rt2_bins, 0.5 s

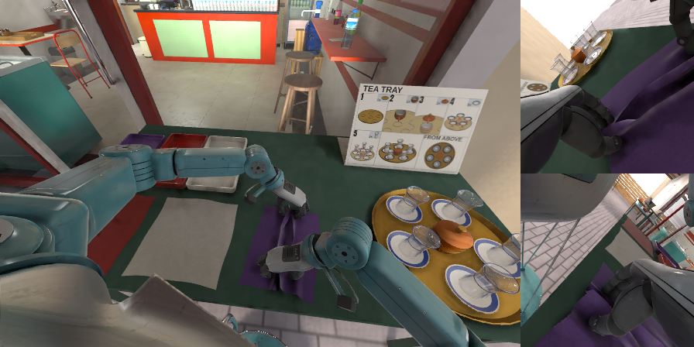R 298 65 15, 0 1 -100, -32 95 1, 42, tips 15 19 124, 21 75 125, 4 76 125. L 473 109 15, 1 -1 -100, -31 95 -1, 24, tips 15 -29 124, 21 -68 125, 4 -70 125. Base. Head 28 46. Camera 142 37 536, 61 33 -72, 47 -88 0

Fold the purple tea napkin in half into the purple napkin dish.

0 128 128 128 128 128 128 168 128 139 126 128 120 126 128 124 127 128 128 128 128 128 128 182 128 130 129 128 128 128 128 128 128 128 128 128 128 128
